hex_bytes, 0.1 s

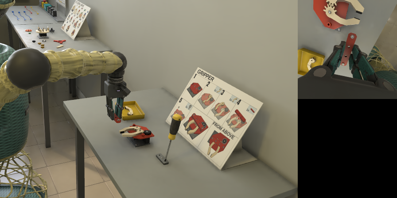R -102 668 1310, 0 100 0, -89 0 -46, 21. Base. Camera 769, 3 41 91, 100 -7 0

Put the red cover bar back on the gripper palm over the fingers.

8D37CA78C800800800FFF800800800
